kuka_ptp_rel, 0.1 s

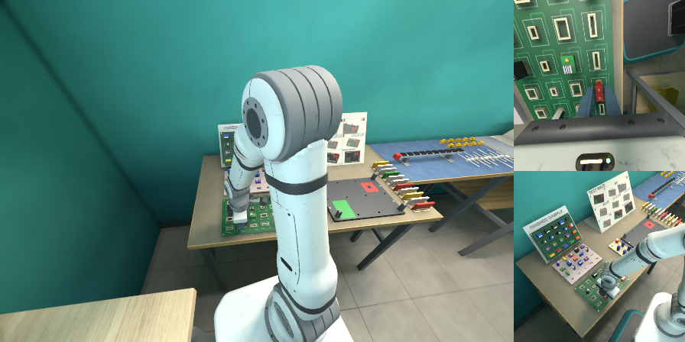R joints -14 14 139 0 27 114, 384 78 844, 0 0 -100, -98 18 0, 18. Torso joints 431. Camera 5 126 1470, 71 -21 -67, -29 -96 0

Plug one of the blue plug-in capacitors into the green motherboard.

PTP_REL {A1 -0.08, A2 -1.19, A3 -0.25, A4 0.00, A5 1.44, A6 0.08}
